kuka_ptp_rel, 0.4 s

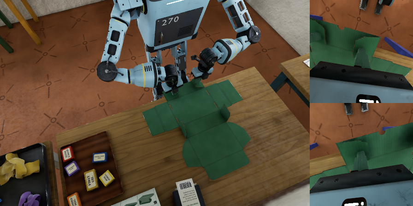R joints 67 39 -87 116 58 -76 76, 336 -116 23, 0 15 -99, -3 99 15, 0. L joints 59 24 -75 113 52 -93 83, 331 38 50, 0 -12 -99, -4 99 -12, 0. Torso joints 494. Base. Camera 869 -406 999, -46 14 -88, 35 94 -3

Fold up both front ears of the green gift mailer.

R: PTP_REL {A1 0.01, A2 0.04, A3 0.02, A4 -0.03, A5 0.05, A6 0.04, A7 -0.08}
L: PTP_REL {A1 -2.26, A2 -1.20, A3 -1.30, A4 -3.81, A5 -2.86, A6 4.05, A7 -1.61}
